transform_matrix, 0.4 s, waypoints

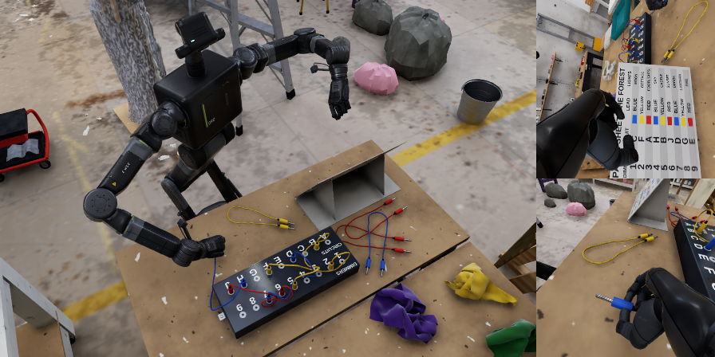R 272 -320 43, -39 19 -90, 51 86 -4, 2, tips 17 34 106, 18 58 108, 6 43 66, -10 41 58, -21 40 53. L 433 299 335, 42 10 -90, -25 97 0, 16, tips 17 -25 106, 17 -69 108, 7 -44 74, -10 -40 66, -21 -39 59. Base. Camera 936 -779 1365, -40 49 -77, 79 61 -3
right matrix: -0.765 0.510 -0.393 0.272 0.475 0.859 0.189 -0.320 0.434 -0.042 -0.900 0.043; gripper: 0.002; thumb: 0.017 0.034 0.106; index: 0.018 0.058 0.108; middle: 0.006 0.043 0.066; ring: -0.010 0.041 0.058; little: -0.021 0.040 0.053
left matrix: -0.874 -0.251 0.416 0.433 -0.229 0.968 0.103 0.299 -0.429 -0.005 -0.903 0.335; gripper: 0.016; thumb: 0.017 -0.025 0.106; index: 0.017 -0.069 0.108; middle: 0.007 -0.044 0.074; ring: -0.010 -0.040 0.066; little: -0.021 -0.039 0.059
base: 0.000 0.000 0.000

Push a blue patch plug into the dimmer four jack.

right matrix: -0.724 0.652 -0.225 0.299 0.664 0.747 0.029 -0.317 0.187 -0.129 -0.974 0.135; gripper: 0.000; thumb: 0.019 0.051 0.097; index: 0.022 0.041 0.097; middle: 0.006 0.044 0.063; ring: -0.010 0.042 0.056; little: -0.021 0.040 0.052
left matrix: -0.874 -0.251 0.416 0.432 -0.230 0.968 0.102 0.300 -0.428 -0.007 -0.904 0.335; thumb: 0.017 -0.024 0.107; ring: -0.010 -0.041 0.066
